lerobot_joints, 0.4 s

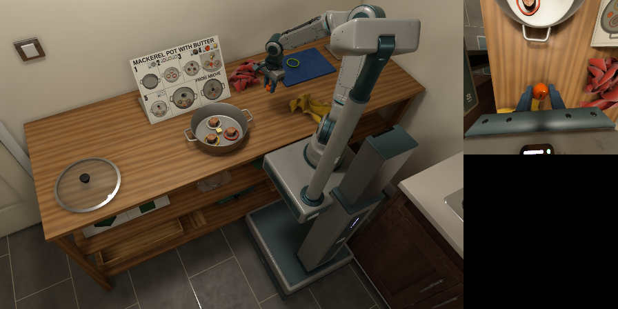R joints 50 25 68 125 -31 50 -62, 437 50 171, 0 0 -100, 99 17 0, 32. Torso joints 548. Base. Camera -474 727 1207, 51 -28 -81, -44 -90 3
{"j1.pos": 49.9, "j2.pos": 24.6, "j3.pos": 68.2, "j4.pos": 125.2, "j5.pos": -30.8, "j6.pos": 49.5, "j7.pos": -62.1, "grip.pos": 29, "t1.pos": 547.7, "forward.pos": 0.0, "left.pos": 0.0, "turn_left.pos": 0.0}

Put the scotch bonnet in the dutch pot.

{"j1.pos": 45.1, "j2.pos": 25.9, "j3.pos": 72.6, "j4.pos": 126.5, "j5.pos": -33.0, "j6.pos": 50.3, "j7.pos": -69.0, "grip.pos": 28, "t1.pos": 547.7, "forward.pos": 0.0, "left.pos": 0.0, "turn_left.pos": 0.0}
